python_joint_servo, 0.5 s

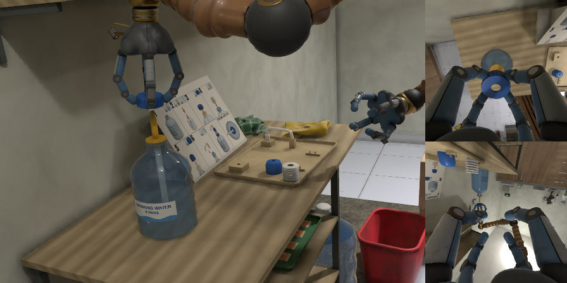R joints -64 -47 24 102 146 -48 173, 323 -59 165, 28 96 3, -76 20 62, 60, tips 0 -40 179, 40 0 179, 0 39 179, -40 0 179. L joints 72 63 -76 101 61 -102 156, 662 502 362, 11 2 -99, 70 -71 6, 58, tips 0 38 178, 39 1 179, 0 -39 178, -38 0 179. Torso joints 557. Camera -125 1329 615, 56 -76 -32, -82 -56 -10
right.servo_j([-1.125, -0.818, 0.420, 1.777, 2.550, -0.839, 3.011])
right.gripper.move(0.060)
right.move_thumb(0.000, -0.040, 0.179)
right.move_index(0.040, 0.000, 0.179)
right.move_middle(0.000, 0.039, 0.179)
right.move_ring(-0.040, 0.000, 0.179)
left.servo_j([1.252, 1.093, -1.325, 1.761, 1.069, -1.780, 2.717])
left.gripper.move(0.058)
left.move_thumb(0.000, 0.038, 0.178)
left.move_index(0.039, 0.001, 0.179)
left.move_middle(0.000, -0.039, 0.178)
left.move_ring(-0.038, 0.000, 0.179)
torso.move(0.557)

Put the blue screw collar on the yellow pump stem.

right.move_index(0.040, 0.001, 0.179)
left.servo_j([1.247, 1.076, -1.339, 1.744, 1.045, -1.770, 2.716])
left.gripper.move(0.043)
left.move_thumb(0.000, 0.025, 0.173)
left.move_index(0.016, 0.000, 0.169)
left.move_middle(0.000, -0.019, 0.169)
left.move_ring(-0.016, 0.000, 0.169)
